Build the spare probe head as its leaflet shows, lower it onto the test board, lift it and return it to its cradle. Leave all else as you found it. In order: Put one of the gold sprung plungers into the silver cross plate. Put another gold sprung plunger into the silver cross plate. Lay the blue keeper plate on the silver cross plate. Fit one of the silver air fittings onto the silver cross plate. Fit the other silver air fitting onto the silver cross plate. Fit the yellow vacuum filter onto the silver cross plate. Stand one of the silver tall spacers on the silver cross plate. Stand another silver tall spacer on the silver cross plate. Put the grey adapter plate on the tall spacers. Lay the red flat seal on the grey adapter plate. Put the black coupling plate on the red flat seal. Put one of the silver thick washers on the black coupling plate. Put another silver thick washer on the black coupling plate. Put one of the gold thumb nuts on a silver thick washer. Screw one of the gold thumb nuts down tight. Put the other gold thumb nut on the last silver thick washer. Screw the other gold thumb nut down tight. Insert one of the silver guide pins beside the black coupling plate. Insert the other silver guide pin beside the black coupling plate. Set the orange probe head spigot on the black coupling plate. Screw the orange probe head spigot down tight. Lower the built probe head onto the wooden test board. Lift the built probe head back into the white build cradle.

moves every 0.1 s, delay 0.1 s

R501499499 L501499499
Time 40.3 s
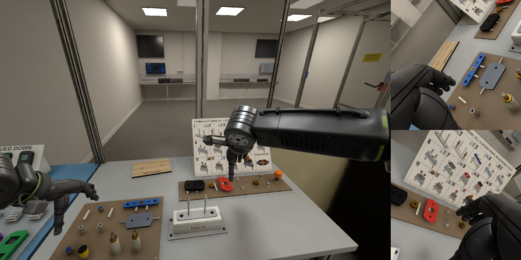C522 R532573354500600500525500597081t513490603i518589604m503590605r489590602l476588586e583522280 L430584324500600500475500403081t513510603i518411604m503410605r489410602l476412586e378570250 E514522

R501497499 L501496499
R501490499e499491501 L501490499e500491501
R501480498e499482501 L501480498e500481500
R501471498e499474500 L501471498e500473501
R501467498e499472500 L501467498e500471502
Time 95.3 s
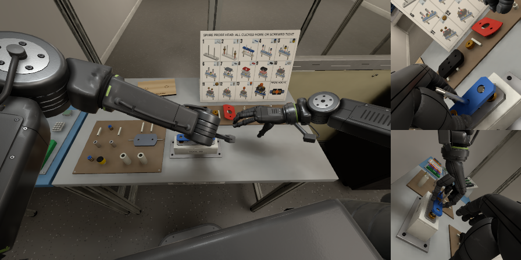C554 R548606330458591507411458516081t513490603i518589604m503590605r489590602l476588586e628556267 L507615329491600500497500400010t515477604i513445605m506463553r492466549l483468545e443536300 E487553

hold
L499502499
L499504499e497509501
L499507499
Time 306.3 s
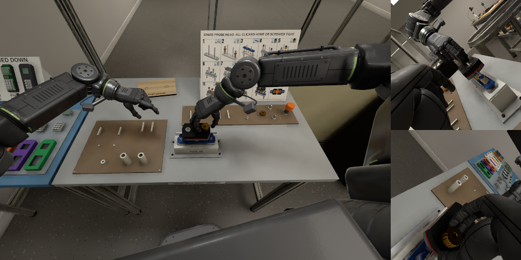C554 R512601329502600501404502472034t513516605i520562606m505562605r491533556l482533550e599540310 L463601343542590494410543512046t512501603i513421603m505464562r492467555l482468550e400564281 E487553

R498498498498428501500e446499529
R498499497498428500500e435478526
R498499497499432499500e424448517
R499498498499442499500e422435506
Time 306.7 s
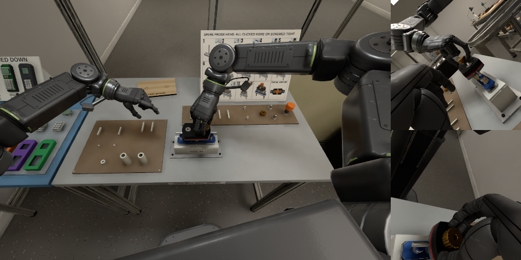C554 R512601328499600501454500411034t513516605i520562606m505562605r491533556l482533550e585541318 L463601342542590494410543512046t512501603i513421603m505464562r492467555l482468550e400564281 E487553

R500497500500457499500e431440497
R502497501500475499500
hold
hold
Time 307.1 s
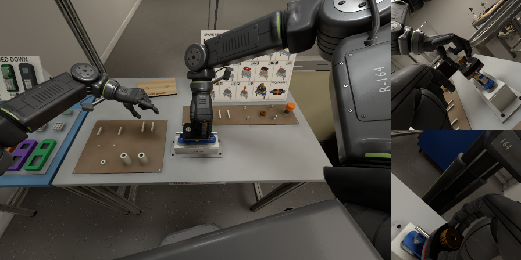C554 R512601328499600500507500400034t513516605i520562606m505563605r491533556l482533550e564523320 L463601342543590494411543512046t512501603i513421603m505464562r492467555l482468550e401564281 E487553

hold
hold
hold
hold
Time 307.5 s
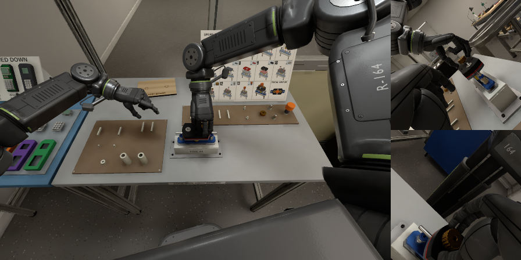C554 R512600328500600500510500401034t513516605i520562606m505563605r491533556l482533550e562521319 L463601342543590494410543512046t512501603i513421603m505464562r492467555l482468550e400564281 E487553

hold
R500500498
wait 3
R500499499t500505500i500495500m500496500
Ri500494500m500491500
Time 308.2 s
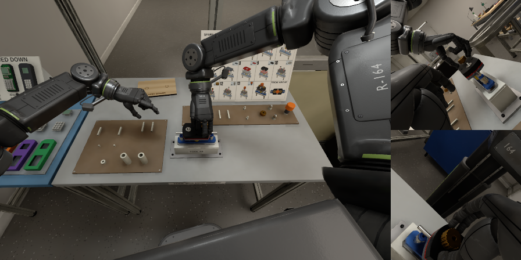C554 R512601328500600500510500401033t513516605i520562606m505562605r491533556l482533550e562521319 L463601342543590494411543512046t512501603i513421603m505464562r492467555l482468550e400564281 E487553

Rt500506500i500494500m500496501
Rt500505500i500495500m500496500
Rt500505500m500497500
Rt501511497i499494498m500494498r500500499l500500499
Rt502523491i498488495m500489495r500500497l500500498
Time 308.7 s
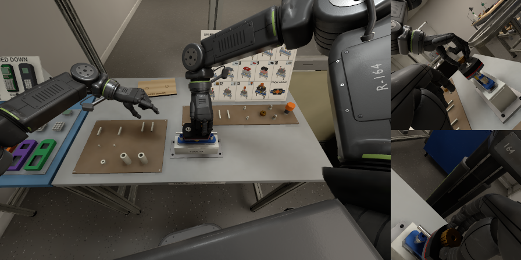C554 R512600328500600500510500401021t513522605i520556606m505555605r491533556l482533550e562521319 L463601342543590494411543512046t512501603i513421603m505464562r492467555l482468550e400564281 E487553

Rt503528488i498485494m500487494l501500498
Rt503525490i498487495m500490495l501500498
Rt503526490i498485495m499488495r500500498l501501498
Rt503525490r500500498
Rt503524491i498486496m500489496r500500498l500500498
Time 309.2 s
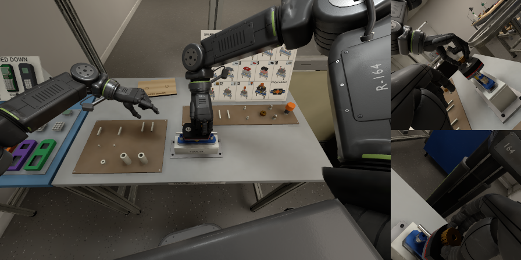C554 R512601328500600500510500401018t512524604i520555605m505554604r492533552l482534547e562521319 L463601342543590494411543512046t512501603i513421603m505464562r492467555l482468550e400564281 E487553

Rt503522492i498488497m500491497r500500498l500500498
Rt503521493r500500498
Rt503519494i498489497m500492497r500500498l501498500
hold
Rt503520493
hold
hold
Rt502520493
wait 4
R501499499500506500500
